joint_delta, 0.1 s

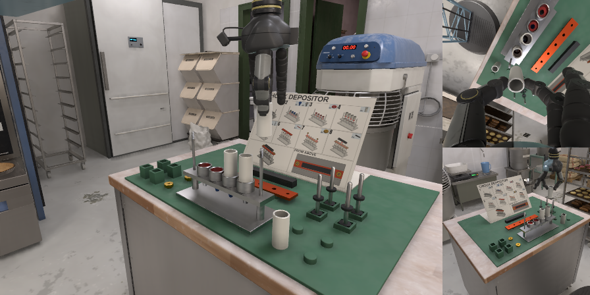R joints -1 36 1 130 -4 13 -15, 542 19 1196, 1 0 -100, 94 35 1, 27, tips 0 -27 175, 30 100 175, 0 24 177, -30 99 175. Torso joints 895. Camera -15 -260 1277, 78 56 -28, 58 -82 -2

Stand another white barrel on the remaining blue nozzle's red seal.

R431500476492557508594486t500513496i500500500m500480493r500500500
